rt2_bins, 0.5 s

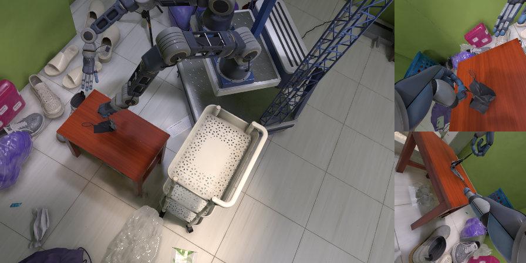R 827 -96 375, 4 13 -99, 31 94 13, 24, tips 47 87 62, 22 120 82, 4 128 88, -14 121 82. L 788 167 465, 0 0 -100, -99 13 0, 0, tips 15 -39 90, 16 -49 91, 6 -37 54, -8 -35 48. Camera 794 878 1842, -25 -35 -90, -95 28 16

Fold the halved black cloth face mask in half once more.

0 128 128 128 128 128 128 178 128 128 128 128 128 128 128 128 128 128 128 128 162 123 121 128 128 128 255 128 128 128 128 128 128 128 128 128 128 128 128
